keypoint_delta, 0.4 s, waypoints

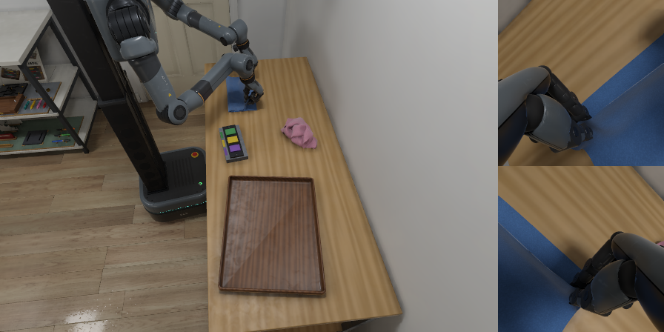R -10 906 1036, -36 93 -4, 91 36 21, 0, tips 16 38 124, 24 50 125, 6 50 124, -14 43 56. L -28 906 1237, -36 93 -4, -93 -36 1, 0, tips 16 -37 124, 24 -51 125, 6 -48 125, -14 -43 56. Base. Camera 953, -1 81 59, 100 1 0

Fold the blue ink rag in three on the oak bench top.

R510509501494498499502502500t505535483i498482492m500486491r500500500 L510509501498499500498499500t505468486i499518492m500516490r500500500 B500500500
